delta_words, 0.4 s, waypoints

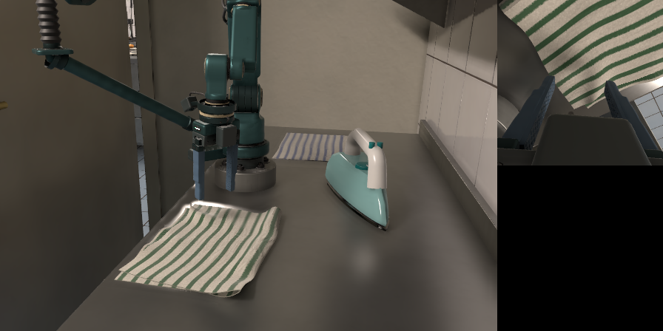R -63 316 820, -4 100 6, -77 1 -64, 61. Camera 379, 0 31 95, 100 0 0

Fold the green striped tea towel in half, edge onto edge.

R right 55 up 7 near 31 tipnear 2 ccw 20 tipright 2 open 14
